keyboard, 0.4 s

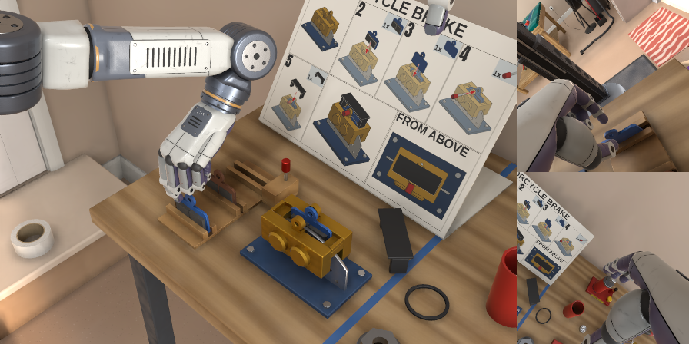R 177 235 503, 0 100 0, 68 0 74, 96, tips 15 -12 123, 21 106 124, 4 106 125, -13 107 122, -28 104 102. L -118 618 689, -3 100 -3, 70 4 71, 13, tips 15 -27 124, 16 -66 126, 6 -44 74, -10 -40 66, -22 -39 59. Camera 1554, -1 65 76, 100 2 0

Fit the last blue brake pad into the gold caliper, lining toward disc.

L> f11 s1 x1
